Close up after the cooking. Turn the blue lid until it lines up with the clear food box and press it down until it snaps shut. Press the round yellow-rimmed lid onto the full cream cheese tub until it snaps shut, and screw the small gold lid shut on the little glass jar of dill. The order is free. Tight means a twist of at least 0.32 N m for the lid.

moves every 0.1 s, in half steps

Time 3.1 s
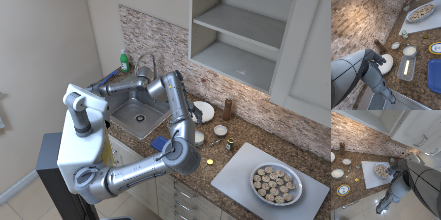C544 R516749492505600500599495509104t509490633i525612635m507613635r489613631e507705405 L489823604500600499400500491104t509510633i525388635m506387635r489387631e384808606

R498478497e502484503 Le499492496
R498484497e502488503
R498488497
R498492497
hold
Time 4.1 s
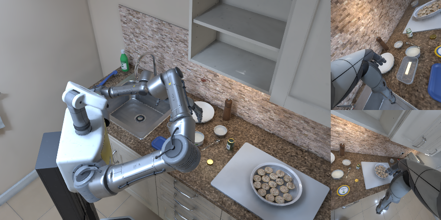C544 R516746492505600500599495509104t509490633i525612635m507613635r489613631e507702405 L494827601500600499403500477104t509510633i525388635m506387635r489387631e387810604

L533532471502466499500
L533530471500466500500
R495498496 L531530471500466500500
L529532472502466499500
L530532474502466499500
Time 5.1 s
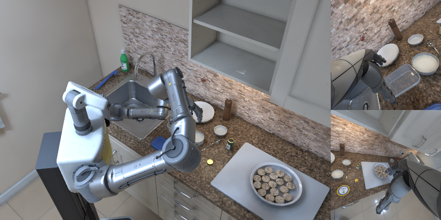C544 R516746492505600500599495509104t509490633i525612635m507613635r489613631e507702405 L512847589501600500434501425104t509510633i525388635m506387635r489387631e414831588

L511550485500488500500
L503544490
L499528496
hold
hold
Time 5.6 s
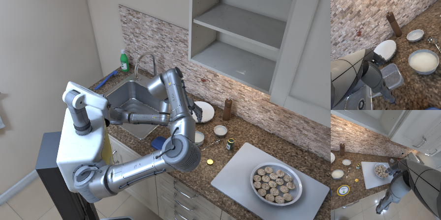C544 R515746492505600500599495509104t509490633i525612635m507613635r489613631e507702406 L513855587500600500437500423104t509510633i525388635m506387635r489387631e414835583

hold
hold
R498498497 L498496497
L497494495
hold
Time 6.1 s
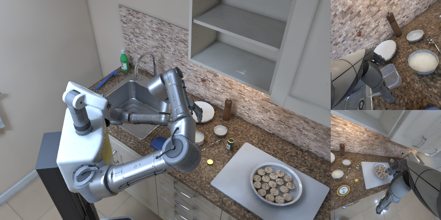C544 R516746492505600500599495509104t509490633i525612635m507613635r489613631e507702406 L513855587501600500437500423104t509510633i525388635m506387635r489387631e414835583

hold
hold
L486498483
L473500465
L457502447e473510483
L445502433
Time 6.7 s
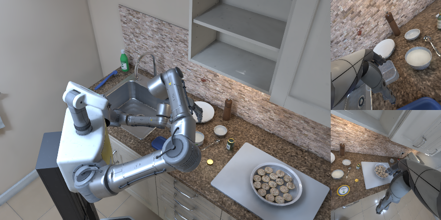C544 R516746492505600500599496509104t509490633i525612635m507613635r489613631e507701406 L509855583501600500437501423104t509510633i525388635m506387635r489387631e410837581

L438504427
L438508424500502500500
L445520426
L451534434e462516468
L462540451e467510477
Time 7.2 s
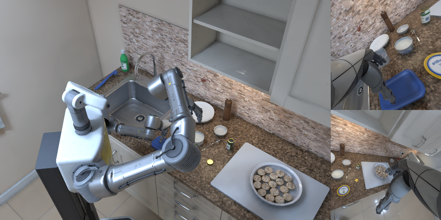C544 R515746492505600500599495509104t509490633i525612635m507613635r489613631e507702406 L494859564502600501436502423104t509510633i525388635m506387635r489387631e398842572

L476536470
L487522485
hold
hold
hold
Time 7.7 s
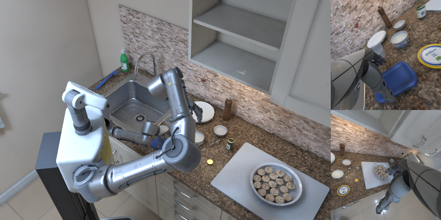C544 R516746492505600500599495509104t509490633i525612635m507613635r489613631e507702406 L490865558501600500436501423104t509510633i525388635m506387635r489387631e394842569

L498516497
L498536494
L498542494
L497536495
L498528497
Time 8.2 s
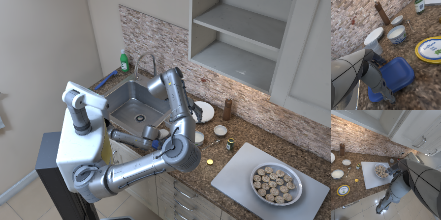C544 R515746492505600500599495509104t509490633i525612635m507613635r489613631e507702406 L489873558501600500436501423104t509510633i525388635m506387635r489387631e391843567

L498520497
hold
L499502498
hold
Lt500497501i500504501m500503500r500503500
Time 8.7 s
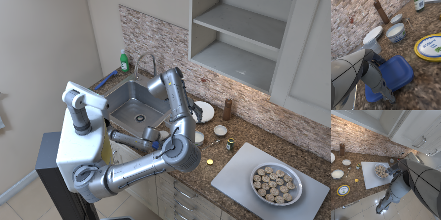C544 R515746492505600500599495509104t509490633i525612635m507613635r489613631e507702406 L490876558501600500436501423104t509510633i525388635m506388635r489387631e391843567

Lt501493501i500507501m500507500r500507500
Lt501491500i500509500m500510500r500510500
Lt500498500i500502500m500505500r500505500
Lt500494501i500502500m500501500r500501500
Lt501474503i499510502m500505500r500503500
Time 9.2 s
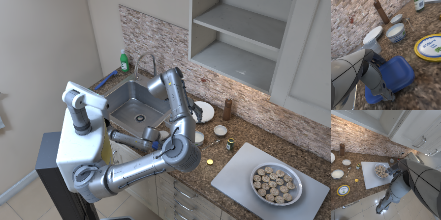C544 R515746492505600500599495509104t509490633i525612635m507613635r489613631e507702406 L490876558501600500436501423095t510505634i525394636m506394635r489394631e391843567

Lt502457500i499521502m500510500r500505501
Lt502454498i499525502m500513500r500507501
Lt502454497i499526501m500515500r500508501
Lt502455497
Lt502455497
Lt502455497
Lt502455497
L498494497t502455497
L498486497t502454497e507498507
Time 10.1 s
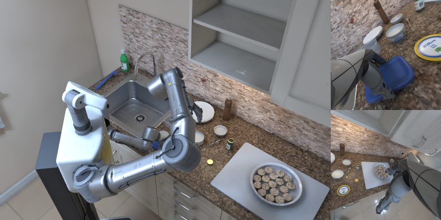C544 R515746492505600500599495509104t509490633i525612635m507613635r489613631e507702406 L490876558501600500436501423091t510502634i525395636m507394635r489394631e391843567

L499472498t502454497e513496511
L500456503t502454497
L504432509t502454497
L509410516t501454497
L516412536t501454497e546488533
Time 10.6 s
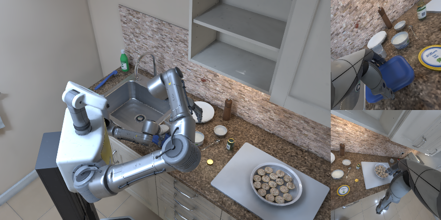C544 R515746492505600500599495509104t509490633i525612635m507613635r489613631e507701406 L491862560501600500436501423091t510502634i525395636m507394635r489394631e396842570

L525432563502502496500t501454497e535476549
L533460584503502493500t501454497e514472551
L535486593503502493500t501454497e501470546
L537500596504504492500t501454497e497470541
L537504596504504492500t501455497e497472537
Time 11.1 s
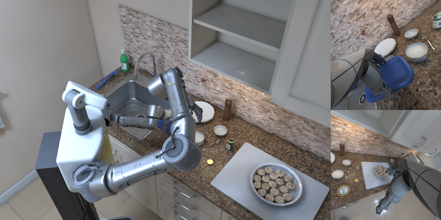C544 R516746492505600500599495509104t509490633i525612635m507613635r489613631e507701406 L499853579505600501435504424091t510502634i525395636m507394635r489394631e399835582

L533504587504502492500t501455497e498476531
L527502572504502492500t501454497e499482523
L516502547503500493500t501454497e499490516
L505500521t501454497e499496506
Lt501454497
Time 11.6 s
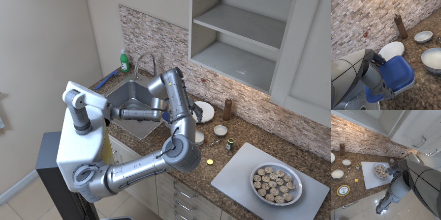C544 R516746492505600500599495509104t509490633i525612635m507613635r489613631e507701405 L506854598510599503434509426091t510502634i525395636m507395635r489394631e399830588

L498498497502500499500t501454497
L498498497t501455497
Lt501455497r501508501
Lt501454497
L498500497t501454497
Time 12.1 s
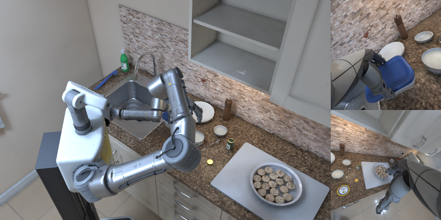C544 R515746492505600500599495509104t509490633i525612635m507613635r489613631e507701406 L506854598511599503434510426091t510503634i525396636m507395635r489394631e399830588

Lt501454497
Lt501454497
Lt501454497
Lt501454497
L499500498t501454497
L496512501500498500500t501454497
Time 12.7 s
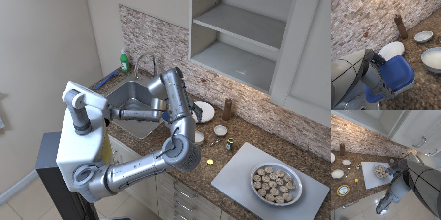C544 R516746492505600500599495509104t509490633i525612635m507613635r489613631e507701405 L506855598511599503434510426091t510503634i525396636m507395635r489394631e399831588

L494522502500496500500t501454497
L494524499t501454497
L498522497t501454497
L498514497t501454497r500508501
L498504497t501454497
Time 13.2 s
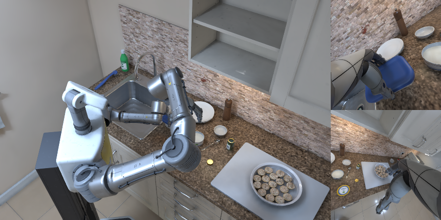C544 R515746492505600500599495509104t509490633i525612635m507613635r489613631e507701405 L506861599510599503435509425091t510503634i525396636m507395635r489394631e397832585

L500500497t501454497
L506498498t501455497
L509498499t501455497
L509500499t501454497
L506502498498500504500t501454497
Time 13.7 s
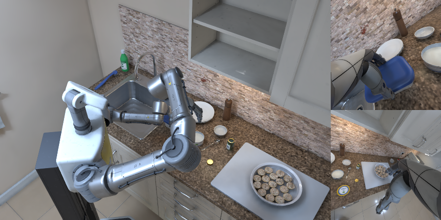C544 R516746492505600500599495509104t509490633i525612635m507613635r489613631e507701406 L508862599510599503435509425091t510503634i525396636m507395635r489394631e399833585

L503504498497500510500t501454497
L502506499497500512500t501455497
L502508499495500511500t501455497
L499516498497500507500t501455497
L498526497t501454497
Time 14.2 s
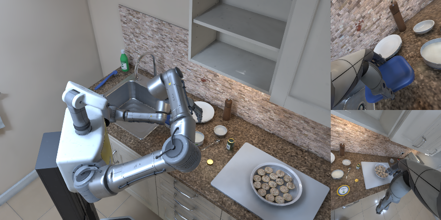C544 R515746492505600500599495509104t509490633i525612635m507613635r489613631e507701406 L508864599502600501435502424091t510503634i525396636m507395635r489394631e404832586

L496526498t501454497
L495530496t502454497r499507501
L496530498t502454497
Lt502454497
Lt502454497r500507501
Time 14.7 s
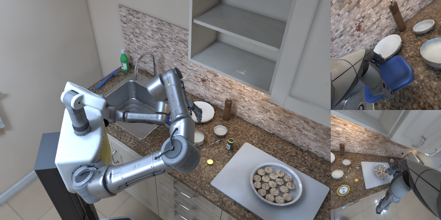C544 R515746491505600500599495509104t509490633i525612635m507613635r489613631e507702406 L508865599502600502434503425091t510503634i525396636m507395635r489394631e404833586

Lt502454497
Lt502454497
Lt502454497
L496526498t502454497
L496512498t502454497
L496498498t502454497e499494508
L494490499t502454497
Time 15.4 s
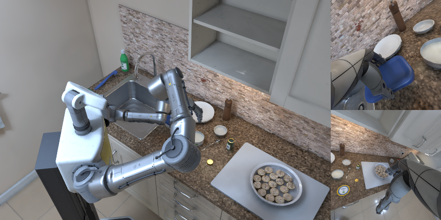C544 R516746492505600500599496509104t509490633i525612635m507613635r489613631e507702406 L509864599501600501434502424091t510503634i525396636m507395635r489394631e404832586

L494486499t502454497
L495484496t502454497
Lt502454497
Lt502454497
L499498498t502454497
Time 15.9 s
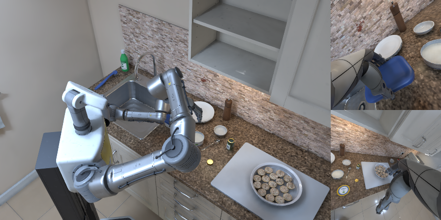C544 R515746492505600500599495509104t509490633i525612635m507613635r489613631e507701405 L508862599501600501435501424091t510503634i525396636m507395635r489394631e404831587

Lt502454497
Lt502454497
Lt502454497
Lt502454497
L498500494t502454497
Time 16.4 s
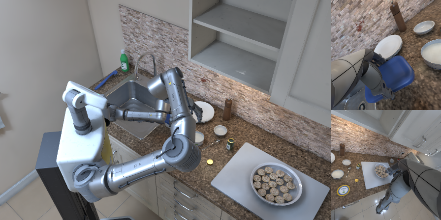C544 R515746492505600500599495509104t509490633i525612635m507613635r489613631e507701405 L508862599501600501435501424091t510503634i525396636m507395635r489394631e404831587

L502506489t502454497
L503512488t502454497
L501510492t502454497
L498506497t501472501i499515502m500508500r500504501
Lt500495500i500502500m500502500r500501500
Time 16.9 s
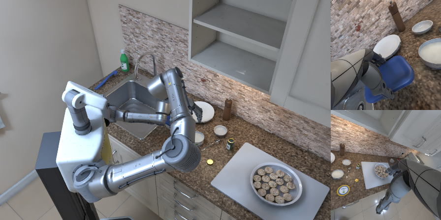C544 R515746492505600500599495509104t509490633i525612635m507613635r489613631e507701406 L509864597502600501435502424092t510503634i525395636m507394635r489394631e404832586

Lt500501500i500499500m500499500r500499500
hold
Lt500500501m500499500r500499500
Li500500501r500499500
Lt500502500i500497500m500496500r500496500
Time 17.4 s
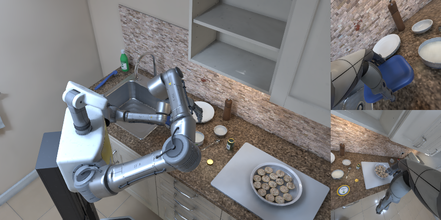C544 R516746492505600500599495509104t509490633i525612635m507613635r489613631e507701406 L509865597501600501435501424098t509507634i525392636m507392635r489392631e404833586

Lt500504499i500495499m500495500r500495500
Li500495499r500496500
Li500497499
Li499500500
hold
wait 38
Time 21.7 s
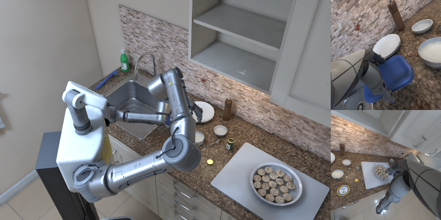C544 R515746492505600500599495509104t509490633i525612635m507613635r489613631e507701405 L509865597501600501435501424104t509510633i524387635m507388635r489387631e404833586

L498492497
L499482498
L499468496
L500452490
L502448472500504500500
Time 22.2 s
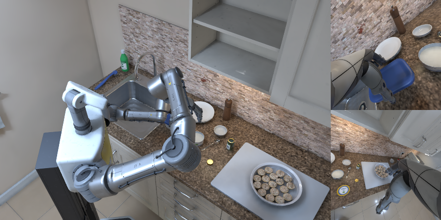C544 R515746492505600500599495509104t509490633i525612635m507613635r489613631e507701405 L509857596502600501434502425104t509510633i524387635m507388635r489387631e406832587

L510460439502512499500
L517474410503518498500e530508491
L517486397503518498500e532514482
L516492395500518497500e531518475
L515496394500520497500e532520470
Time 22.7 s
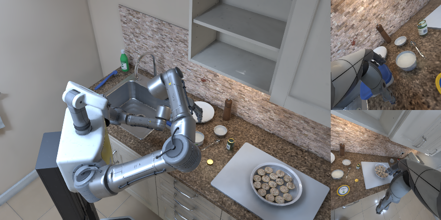C544 R516746492505600500599495509104t509490633i525612635m507613635r489613631e507701405 L513853572504600503423505436104t509510633i524387635m507388635r489387631e412835583

L514498392502520496500e536522467
L514500392502518496500e539522465
L515500394500518497500e541520461
L515504394500520497500e538518460
L514516396500520497500e533516460
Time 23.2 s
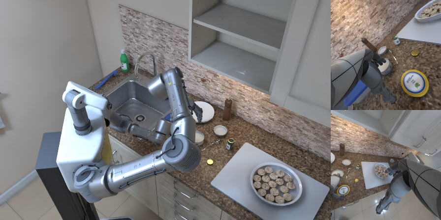C544 R516746492505600500599495509104t509490633i525612635m507613635r489613631e507701406 L517853546508600504414509449104t509510633i524387635m507388635r489387631e422840573

L513536405502518499500e521516460
L511550426500514497500e508516467
L505556459e493512480
L500546486
L498524497
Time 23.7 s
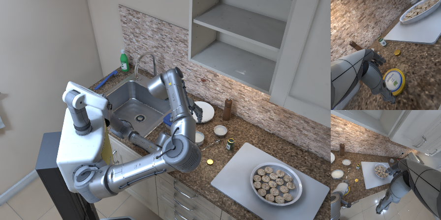C544 R516746492505600500599495509104t509490633i525612635m507613635r489613631e507701406 L520865530509599504410510458104t509510633i524387635m507388635r489387631e423844566

hold
L497498500500500500500
hold
hold
Li501500500r500505501
Lr499529498
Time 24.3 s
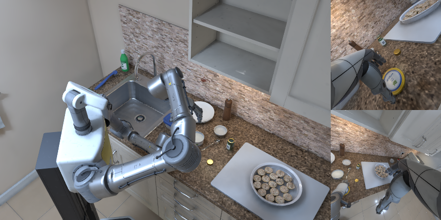C544 R516746492505600500599495509104t509490633i525612635m507613635r489613631e507701406 L520866531509599504410510458104t509510633i525387635m507388635r489392632e422844566

Lr499562474
Lr500559447
Lr504531451
Lr501507473
Lr501502491
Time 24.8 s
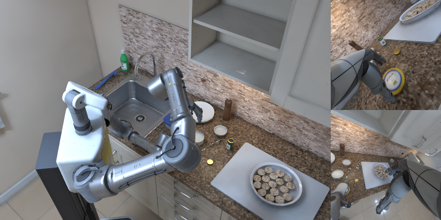C544 R515746492505600500599495509104t509490633i525612635m507613635r489613631e507701406 L520866531509599504410510458104t509510633i525387635m507388635r489457577e422844566

Lr500500494
L499502498r500499496
L497516500
L497528500
L497534500
